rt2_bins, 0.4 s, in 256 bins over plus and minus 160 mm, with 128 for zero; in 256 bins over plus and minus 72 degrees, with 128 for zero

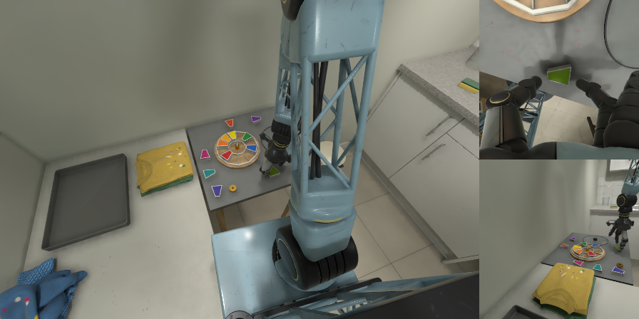R 436 -75 58, 0 0 -100, 43 -90 0, 65, tips 0 -45 176, 30 125 157, 0 43 178, -30 125 157. Camera 9 186 824, 55 -13 -83, -23 -97 0

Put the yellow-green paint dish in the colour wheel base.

0 128 128 126 128 128 128 144 128 128 128 128 128 128 128 128 128 128 128 128
